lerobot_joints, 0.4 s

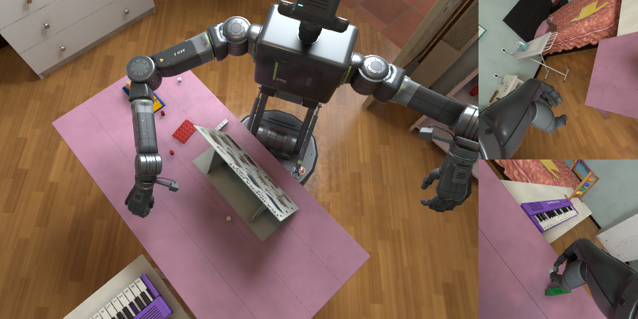R joints 84 52 -89 80 57 -53 49, 633 -343 85, 0 0 -100, 99 -15 0, 5, tips 15 31 124, 16 57 126, 6 45 66, -10 42 58, -21 41 53. L joints 94 80 -39 112 81 -108 39, 391 429 408, 0 -1 -100, -97 -25 0, 26, tips 15 -26 124, 21 -67 126, 4 -67 125, -12 -68 122, -28 -70 109. Torso joints 221. Base. Camera 776 15 1223, -35 -10 -93, -33 94 3
{"right_j1.pos": 84.4, "right_j2.pos": 51.9, "right_j3.pos": -88.7, "right_j4.pos": 80.2, "right_j5.pos": 56.6, "right_j6.pos": -53.1, "right_j7.pos": 48.6, "right_grip.pos": 5, "right_thumb_x.pos": 15.1, "right_thumb_y.pos": 30.7, "right_thumb_z.pos": 124.1, "right_index_x.pos": 15.9, "right_index_y.pos": 57.0, "right_index_z.pos": 125.7, "right_middle_x.pos": 6.3, "right_middle_y.pos": 44.8, "right_middle_z.pos": 65.7, "right_ring_x.pos": -9.6, "right_ring_y.pos": 41.6, "right_ring_z.pos": 58.0, "right_little_x.pos": -21.3, "right_little_y.pos": 40.6, "right_little_z.pos": 52.9, "left_j1.pos": 93.7, "left_j2.pos": 79.9, "left_j3.pos": -39.0, "left_j4.pos": 112.1, "left_j5.pos": 81.1, "left_j6.pos": -108.0, "left_j7.pos": 38.9, "left_grip.pos": 27, "left_thumb_x.pos": 15.1, "left_thumb_y.pos": -26.3, "left_thumb_z.pos": 124.4, "left_index_x.pos": 20.9, "left_index_y.pos": -67.0, "left_index_z.pos": 125.6, "left_middle_x.pos": 4.1, "left_middle_y.pos": -67.3, "left_middle_z.pos": 124.9, "left_ring_x.pos": -12.4, "left_ring_y.pos": -68.3, "left_ring_z.pos": 121.6, "left_little_x.pos": -27.6, "left_little_y.pos": -70.2, "left_little_z.pos": 109.1, "t1.pos": 221.1, "forward.pos": 0.0, "left.pos": 0.0, "turn_left.pos": 0.0}

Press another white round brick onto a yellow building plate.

{"right_j1.pos": 86.8, "right_j2.pos": 63.4, "right_j3.pos": -86.7, "right_j4.pos": 88.2, "right_j5.pos": 57.3, "right_j6.pos": -59.3, "right_j7.pos": 52.3, "right_grip.pos": 0, "right_thumb_x.pos": 15.9, "right_thumb_y.pos": 38.1, "right_thumb_z.pos": 122.3, "right_index_x.pos": 16.8, "right_index_y.pos": 50.5, "right_index_z.pos": 123.5, "right_middle_x.pos": 6.2, "right_middle_y.pos": 44.1, "right_middle_z.pos": 66.1, "right_ring_x.pos": -9.7, "right_ring_y.pos": 41.8, "right_ring_z.pos": 57.7, "right_little_x.pos": -20.9, "right_little_y.pos": 40.2, "right_little_z.pos": 53.2, "left_j1.pos": 93.8, "left_j2.pos": 79.7, "left_j3.pos": -39.0, "left_j4.pos": 112.0, "left_j5.pos": 81.1, "left_j6.pos": -108.1, "left_j7.pos": 38.8, "left_grip.pos": 27, "left_thumb_x.pos": 15.1, "left_thumb_y.pos": -26.4, "left_thumb_z.pos": 124.4, "left_index_x.pos": 20.9, "left_index_y.pos": -67.1, "left_index_z.pos": 125.6, "left_middle_x.pos": 4.1, "left_middle_y.pos": -66.8, "left_middle_z.pos": 125.4, "left_ring_x.pos": -12.5, "left_ring_y.pos": -69.0, "left_ring_z.pos": 121.7, "left_little_x.pos": -27.5, "left_little_y.pos": -70.0, "left_little_z.pos": 109.1, "t1.pos": 220.5, "forward.pos": -0.1, "left.pos": -0.1, "turn_left.pos": 0.0}
